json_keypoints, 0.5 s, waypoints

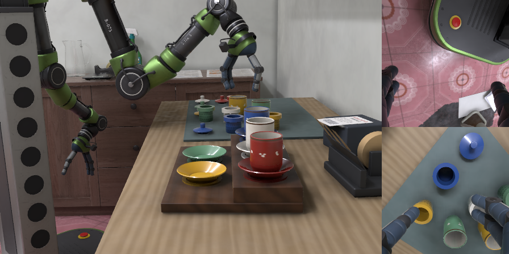R 357 -564 923, 0 0 -100, -12 99 0, 74, tips 0 -46 146, 12 45 147, -12 45 146. L 218 279 484, -28 -10 -95, -93 -23 30, 126, tips 0 75 145, 12 -74 147, -12 -74 147. Base. Camera -596 -1468 1114, 62 75 -23, 76 -65 -3
{"right": {"points": [357.9, -563.7, 1042.5, 362.9, -610.8, 922.7, 352.1, -517.6, 922.3], "thumb": [0.0, -46.1, 145.9], "index": [11.5, 44.9, 146.6], "middle": [-11.5, 44.7, 146.5]}, "left": {"points": [251.7, 291.1, 598.8, 150.2, 261.5, 506.3, 285.3, 295.7, 462.5], "thumb": [0.0, 75.2, 145.4], "index": [11.5, -74.1, 146.5], "middle": [-11.5, -74.1, 146.5]}, "base": [0.0, 0.0, 0.000]}

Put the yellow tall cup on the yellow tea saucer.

{"right": {"points": [474.3, -432.6, 1025.0, 492.0, -475.7, 904.7, 456.9, -388.1, 905.2], "index": [11.5, 44.7, 146.7], "middle": [-11.5, 45.0, 146.5]}, "left": {"points": [251.6, 291.4, 598.7, 150.2, 261.7, 506.1, 285.4, 295.8, 462.4]}, "base": [-0.1, -0.1, 0.000]}
